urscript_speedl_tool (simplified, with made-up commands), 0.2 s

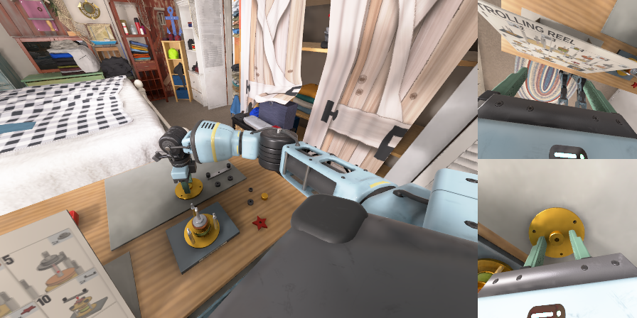R -198 473 421, 0 100 1, -9 -1 100, 45. L -426 165 -32, 0 100 0, 75 0 67, 110. Base. Head -42 39. Camera 503, 0 63 78, 100 0 0

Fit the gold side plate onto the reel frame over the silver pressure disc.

right: speedl(in_tool([0.000, 0.000, 0.000, 0.00, 0.00, 0.00]), a=5)
right: rq_move(214)
left: speedl(in_tool([0.000, 0.000, 0.000, 0.00, 0.00, 0.00]), a=5)
left: rq_move(0)
set_base([0.000, 0.000, 0.00])
set_head([0.00, 0.00])
